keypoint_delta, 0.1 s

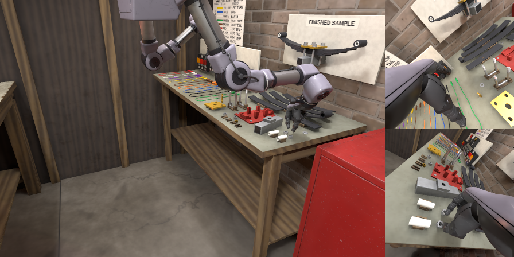R 410 443 983, -1 100 0, -10 0 100, 8, tips 16 30 124, 22 63 125, 5 43 74, -11 40 66, -27 38 60. L 125 238 1473, 0 100 0, -91 0 -41, 96, tips 15 12 123, 26 -105 124, 5 -106 125, -16 -106 122, -40 -102 103. Base. Camera 1353, 0 41 91, 100 1 0

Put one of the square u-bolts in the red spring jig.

R500511500503500494502500504t499497501i501504501m500500500r500500500l500500500 L499501496500499499500500499 B500500500
